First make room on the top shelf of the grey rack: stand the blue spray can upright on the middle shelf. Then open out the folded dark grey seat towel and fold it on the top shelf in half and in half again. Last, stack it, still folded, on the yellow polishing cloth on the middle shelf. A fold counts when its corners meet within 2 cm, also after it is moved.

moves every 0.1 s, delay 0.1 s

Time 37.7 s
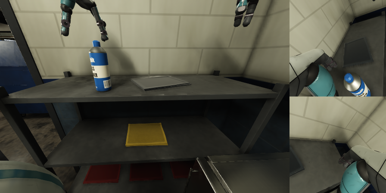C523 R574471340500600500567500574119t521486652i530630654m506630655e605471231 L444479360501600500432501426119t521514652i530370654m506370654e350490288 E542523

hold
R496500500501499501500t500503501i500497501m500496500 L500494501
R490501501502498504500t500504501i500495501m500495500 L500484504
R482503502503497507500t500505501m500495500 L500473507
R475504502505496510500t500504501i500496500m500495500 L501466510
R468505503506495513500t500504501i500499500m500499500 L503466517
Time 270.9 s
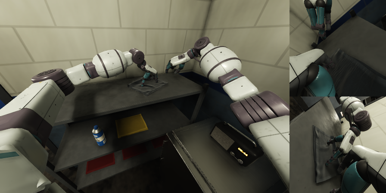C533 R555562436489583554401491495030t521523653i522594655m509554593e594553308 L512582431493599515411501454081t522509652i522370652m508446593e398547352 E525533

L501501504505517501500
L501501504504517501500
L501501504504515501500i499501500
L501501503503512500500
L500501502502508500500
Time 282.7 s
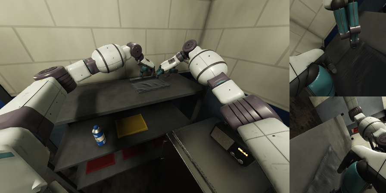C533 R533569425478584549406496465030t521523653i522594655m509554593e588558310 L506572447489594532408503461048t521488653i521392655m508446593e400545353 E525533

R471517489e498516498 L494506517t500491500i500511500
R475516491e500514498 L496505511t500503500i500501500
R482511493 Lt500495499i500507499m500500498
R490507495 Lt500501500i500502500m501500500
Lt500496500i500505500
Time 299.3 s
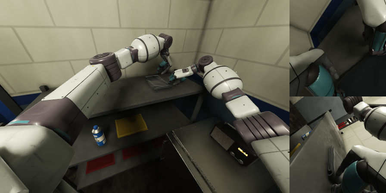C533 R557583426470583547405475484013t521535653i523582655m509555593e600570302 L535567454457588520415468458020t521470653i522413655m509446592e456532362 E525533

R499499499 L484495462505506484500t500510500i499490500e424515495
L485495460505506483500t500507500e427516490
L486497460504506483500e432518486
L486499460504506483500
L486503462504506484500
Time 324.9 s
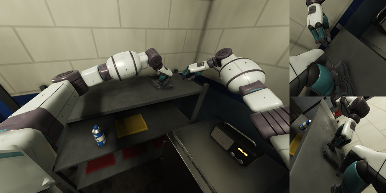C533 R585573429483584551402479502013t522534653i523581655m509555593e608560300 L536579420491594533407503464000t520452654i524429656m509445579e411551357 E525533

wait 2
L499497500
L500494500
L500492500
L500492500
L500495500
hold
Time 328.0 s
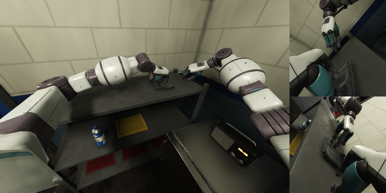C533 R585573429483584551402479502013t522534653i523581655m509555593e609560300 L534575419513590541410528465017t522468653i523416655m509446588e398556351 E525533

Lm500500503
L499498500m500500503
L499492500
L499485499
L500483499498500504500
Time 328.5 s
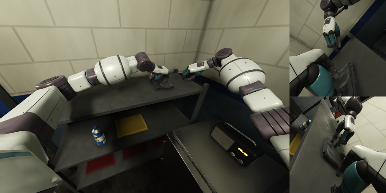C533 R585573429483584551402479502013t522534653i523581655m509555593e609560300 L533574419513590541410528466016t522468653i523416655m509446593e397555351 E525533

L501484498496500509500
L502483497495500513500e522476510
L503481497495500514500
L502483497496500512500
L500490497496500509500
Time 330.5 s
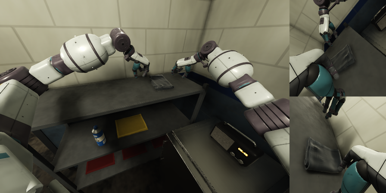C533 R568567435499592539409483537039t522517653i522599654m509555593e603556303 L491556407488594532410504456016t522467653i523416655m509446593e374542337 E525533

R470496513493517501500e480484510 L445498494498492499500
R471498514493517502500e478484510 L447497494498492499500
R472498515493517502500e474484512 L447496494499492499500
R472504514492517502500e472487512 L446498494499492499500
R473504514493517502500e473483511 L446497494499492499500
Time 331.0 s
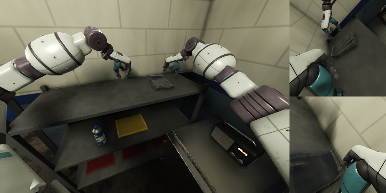C533 R553566442506597525425488565039t522517653i522599654m509555593e591548310 L462555404487595528417505444016t522467653i523416655m509446593e356543319 E525533

R475504515494516503500e472479509 L446495494499491499500
R476507514494516503500e470481509 L446496494499491499500
R479511514494517504500e469485509 L446498494498492499500
R481512514494517504500e467487508 L447497494498492499500
R484511514495516504500e465488506 L453497496499493499500
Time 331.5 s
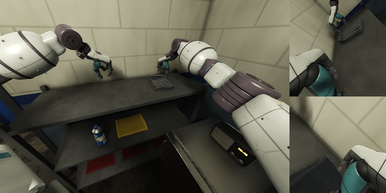C533 R539570449505599510449494586039t522517653i522599654m509555593e575538315 L433554400485596524427506432016t522467653i523416655m509446593e343543300 E525533

R485511512496514504500e461492505 L461498496499494499500
R489508509497511503500e464495504 L473499497500496500500
R492506506498507502500 L484499497500498500500
R497505503499504501500 L493500499
hold
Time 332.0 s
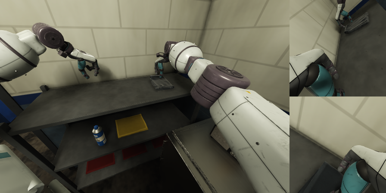C533 R532574454499600501470499595039t522517653i522599654m509555593e556534318 L415553398485596522434507426016t522467653i523416655m509446593e338543287 E525533

R502500501 L502500501500499501500
hold
R500500500 L500500499
hold
R499500500 L499500500
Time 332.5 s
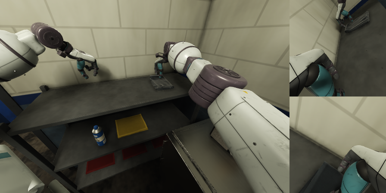C533 R532575454499600501471498596039t522517653i522599654m509555593e555534318 L414553398484596522434506425016t522467653i523416655m509446593e337543287 E525533

hold
hold
R500500500 L501500501
hold
L500500500
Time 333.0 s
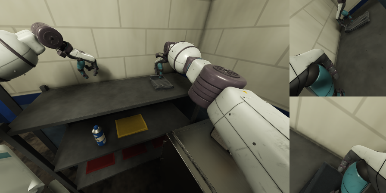C533 R532575454499600501471498596039t522517653i522599654m509555593e555534318 L414553398484596522434506425016t522467653i523416655m509446593e338543287 E525533

R500499500
hold
R500500500
R500505498
R501512495
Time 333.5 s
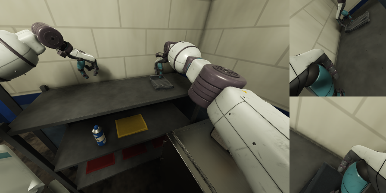C533 R532574454499600501471498596039t522517653i522599654m509555593e555534318 L414553398484596522434506425016t522467653i523416655m509446593e338543287 E525533

R502517493
R503518493e528508497
R501513495e519502497 L501499500
R500506497
hold
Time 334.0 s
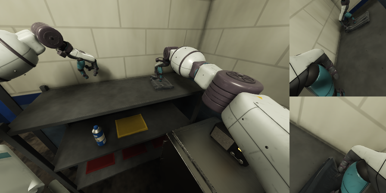C533 R532582451500600502471498596039t522517653i522599654m509555593e567538316 L414552398484596522434506425016t522467653i523416655m509446593e337543287 E525533

hold
hold
hold
hold
R500502500t500499501
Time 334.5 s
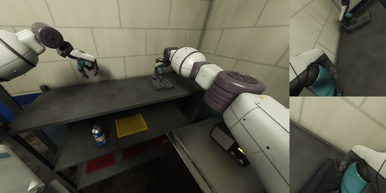C533 R532582451499600502471498596039t521517653i522599654m509555593e568538316 L415553398484596522434506425016t522467653i523416655m509446593e338543287 E525533

R500506500
R500508500
Rt500498500
R500504500i500500501
hold
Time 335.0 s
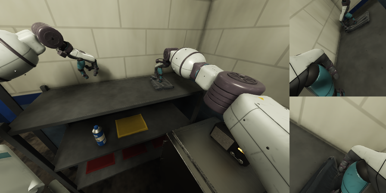C533 R532583451499600502471498596038t521518654i521599654m509555593e569539317 L415553399484596522434506425016t522467653i523416655m509446593e338543288 E525533

Rt500497500
Rt500496500
R500503501
hold
hold
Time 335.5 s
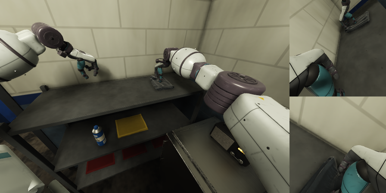C533 R532582451499600502471498596038t521518653i521599655m509555593e569539316 L415553398484596522434506425016t522467653i523416655m509446593e338543288 E525533

Rt501497500i500499500
Rt500503500i500495500
Rt500504500i500494500
Rt500505500i500494500
Ri501493500
Rt500504500i501492500
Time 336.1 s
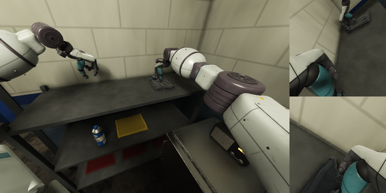C533 R532582451499600502471498596034t521520653i521594655m509555593e569539316 L414552398484596522434506425016t522467653i523416655m509446593e338543288 E525533

R500504501t500504500i501492500
Rt501505500i501492500
Rt501505500i501492500
Rt501505500i501492500
Rt500505500i501492500
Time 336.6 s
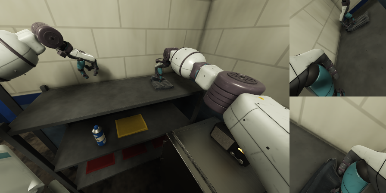C533 R532582451499600502471498596025t521523653i523583656m509555593e569539316 L414552398484596522434506425016t522467653i523416655m509446593e338543288 E525533

Rt500506500i501492500
R500505501t500506500i501492500
Rt500507499i501491499
R501504501t500507499i501491499
Rt500507499i501492499
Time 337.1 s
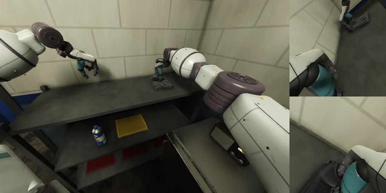C533 R532582451499600502471498596015t521528653i524573656m509555593e569539316 L415552398484596522434506425016t522467653i523416655m509446593e338543288 E525533

Rt501503500i501496499
Rt501514497i502486495m500500497
Rt502525494i504476490m500499496
Rt503531491i505471487m500499496
R500504501m500500496
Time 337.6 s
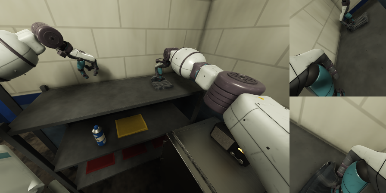C533 R532583451499600502471498596006t521533653i525565654m509554590e569539316 L414552398484596522434506425016t522467653i523416655m509446593e338543287 E525533

Rm500500496
Rt503528491m500500496
Ri504474488m500500496
Rt503528491m500500496
Rt503529491i504473488m500500496
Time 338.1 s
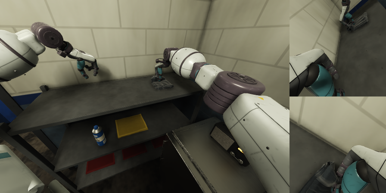C533 R532583451499600502471498596004t521534653i525564654m509554584e569539316 L414552398484596522434506425016t522467653i523416655m509446593e338543288 E525533

Ri505473488m500500496
Rt503530491i505473488m500501497
Ri505473488
R500499500t504531490i505473487m500501499
R502493496t504532490i505472487
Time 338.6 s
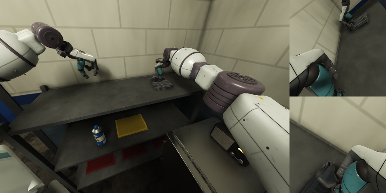C533 R532582451499600502471498596005t520534653i525563655m509555579e569539316 L414552398484596522434506425016t522467653i523416655m509446593e338543287 E525533

R503486492
R505479489
R504474487t504534490i505471486
R502474486
R501476485500499500500t504534489
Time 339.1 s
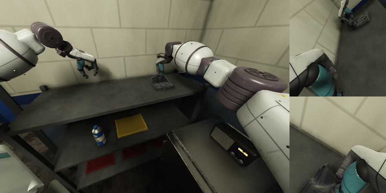C533 R534572446499600502471498596004t520534654i526562655m509556579e577535314 L414552398484596522434506425016t522467653i523416655m509446593e337543287 E525533

R502475483501497500500t504534489e524486491
R502472480502495501500e527486489
R500472477502495501500e527488488
R495472476502495502500e524490489
R488475475502495502500
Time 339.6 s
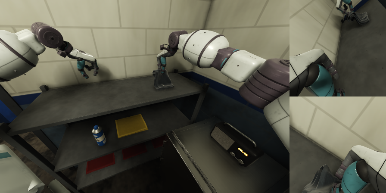C533 R533558436499600506465494594004t520535654i526563655m509556579e590528308 L414552398484596522434506425016t522467653i523416655m509446593e337543287 E525533

R480477475502494501500
R473481475502494501500
R469484476501495501500
R468486477501495502500e503493497
R470487479502495502500e502492497
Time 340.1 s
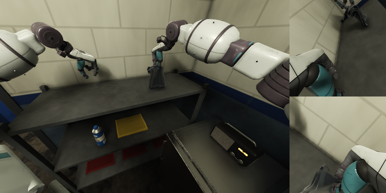C533 R521547423496599510457490590004t521535654i526563655m509556579e598524304 L414552398484596522434506425016t522467653i523416655m509446593e338543287 E525533

R477491483501496501500
R484494488500497501500
R492497495500498501500
hold
hold
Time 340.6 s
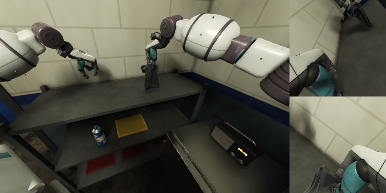C533 R512543417494599512452487587004t521535654i526563655m509556579e598522304 L415553398484596522434506425016t522467653i523416655m509446593e338543287 E525533

hold
R500500499
hold
hold
hold
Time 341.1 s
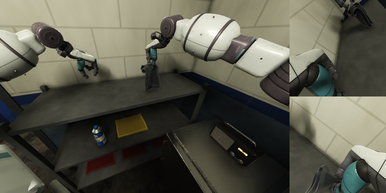C533 R512543417494599511452487587004t521535654i526563655m509556579e598522304 L415552398484596522434506425016t522467653i523416655m509446593e338543287 E525533

hold
hold
hold
hold
hold
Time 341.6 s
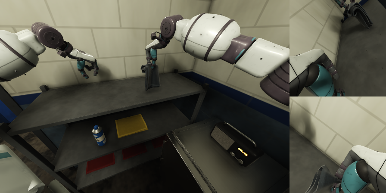C533 R512543417494599511452487587004t521535654i526563655m509556579e598522303 L415553398484596522434506425016t522467653i523416655m509446593e338543287 E525533

hold
hold
hold
hold
hold
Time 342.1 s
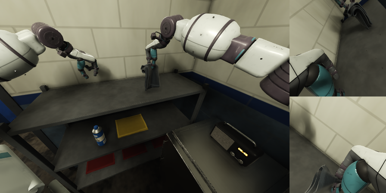C533 R512543417494599511452487587004t521535654i526563655m509556579e598522303 L415553398484596522434506425016t522467653i523416655m509446593e338543287 E525533

hold
hold
hold
hold
R496500493500499500500
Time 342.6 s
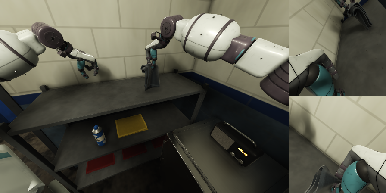C533 R512543417494599511452487587004t521535654i526563655m509556579e598522303 L415553398484596522434506425016t522467653i523416655m509446593e338543287 E525533

R490499485501498500500
R484498476501498500500
R479498468501497501500e511495493
R474498461501497501500
R473498458501496501500
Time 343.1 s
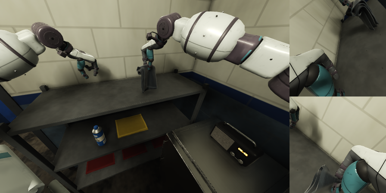C533 R504543405493599513450485585004t521535654i526563655m509556579e602521301 L415553398484596522434506425016t522467653i523416655m509446593e338543287 E525533

R472499458501496501500
R472499458501496502500e506495495
R472499458501496502500
R472498458500496501500
R471499458500496501500
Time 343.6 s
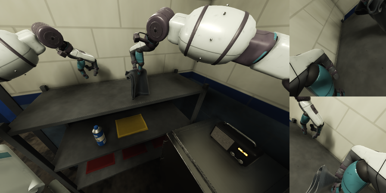C533 R489542383490598515445482581004t521535654i526563655m509556579e606518298 L415553399484596522434506425016t522467653i523416655m509446593e338543287 E525533

R471497458501496501500e498492499
R472498458501496501500e497490499
R472498458501496501500e495491500
R472499458501496502500e493493502
R472498458501496502500
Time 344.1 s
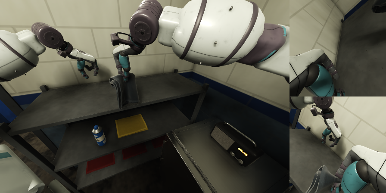C533 R473541361488598517440479577004t521535654i526563655m509556579e605515298 L415553399484596522434506425016t522467653i523416655m509446593e338543287 E525533

R472498458501496501500
R472498458501496501500
R472501459501496501500
R473506460501496501500e485493505
R475517464501497501500e485498507
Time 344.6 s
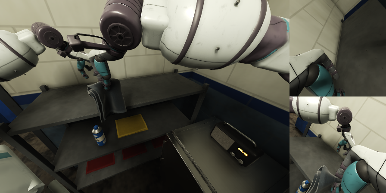C533 R458540339484597519436476573004t521535654i526563655m509556579e599511300 L415553398484596522434506425016t522467653i523416655m509446593e338543287 E525533

R480529470501498502500e487508509
R487542481501498502500
R494547492
R498550497501500501500
R499550499e499533508
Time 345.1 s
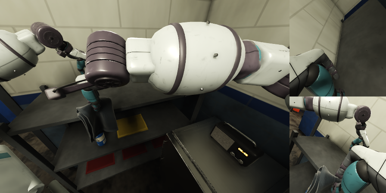C533 R450559328482596520434473570003t521535654i526563655m509556579e593517305 L414552398484596522434506425016t522467653i523416655m509446593e338543287 E525533

R499550499501500501500e500533506
R498549498501500501500e500535505
R499546498501500501500e500536505
R500541500501500501500e500533503
R500531501501500501500e500525502
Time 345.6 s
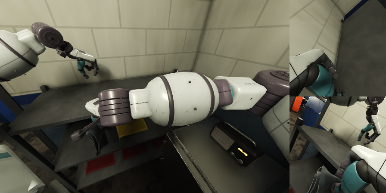C533 R449585327480596522435471570003t521535654i526563655m509556579e593535308 L414553398484596522434506425016t522467653i523416655m509446593e338543287 E525533

R500519500e500515501
R500509499e500508500
R500503499e500503500
Re500499500
hold
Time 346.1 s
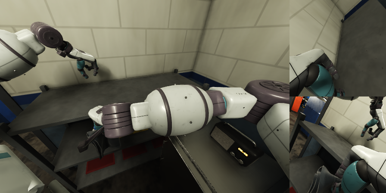C533 R449592327480595523435470570003t521536654i526563655m509556579e593543309 L414552398484596522434506425016t522467653i523416655m509446593e338543287 E525533

hold
hold
hold
hold
hold
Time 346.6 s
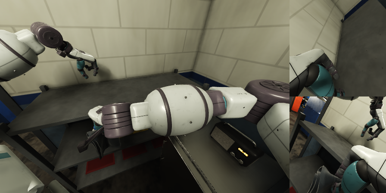C533 R449592327480595522435470570003t521536654i526563655m509556579e592543309 L414552398484596522434506425016t522467653i523416655m509446593e338543287 E525533

R500500500
hold
hold
hold
hold
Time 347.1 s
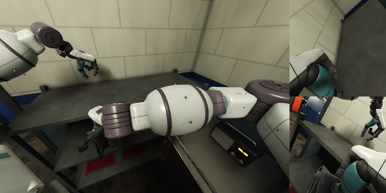C533 R449592327480595522435470570003t521536654i526563655m509556579e592543309 L414552398484596522434506425016t522467653i523416655m509446593e338543287 E525533

hold
hold
hold
hold
hold
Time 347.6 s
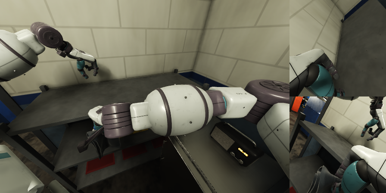C533 R449592327480595522435470570003t521536654i526564655m509556579e592543309 L414552398484596522434506425016t522467653i523416655m509446593e338543287 E525533

hold
hold
hold
hold
hold
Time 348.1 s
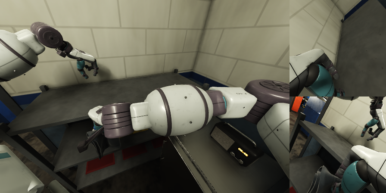C533 R449592327480595522435470570003t521536654i526564655m509556579e592543309 L414552398484596522434506425016t522467653i523416655m509446593e338543287 E525533

hold
R500511500
R499523500501500501500
R499535499e499530499
R499543499501500501500e499534498
R499548500501500501500e499539497
